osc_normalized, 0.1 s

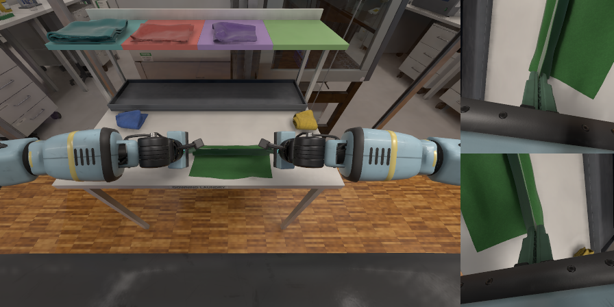R 557 -146 887, 66 21 -72, 74 0 67, 2. L 560 139 886, 66 -21 -72, -73 0 -68, 2. Base. Head 0 52. Camera 170 0 1346, 62 0 -78, 0 -100 0

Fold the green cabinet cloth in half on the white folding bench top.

[-0.027, 0.000, -0.028, 0.000, -0.023, 0.000, 1.00, -0.026, 0.000, -0.031, -0.001, -0.028, 0.000, 1.00, 0.000, 0.000, 0.000, 0.000, 0.000]
